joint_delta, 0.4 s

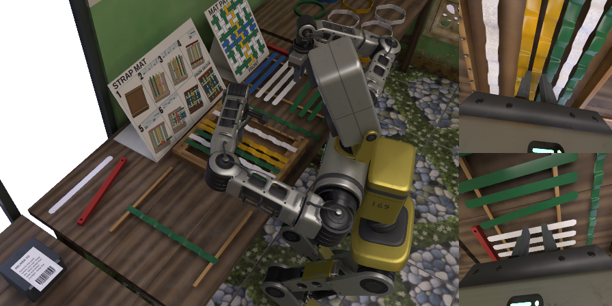R joints 95 102 -77 120 -81 106 -145, 274 -442 88, 0 0 -100, 26 97 0, 25. L joints 99 -3 -91 81 99 -90 69, 395 -95 57, 0 0 -100, 26 97 0, 18. Torso joints 237. Base. Camera 83 900 1206, 21 -62 -76, -95 -32 0

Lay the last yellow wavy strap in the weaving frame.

L500502500503500500501515 B500500500
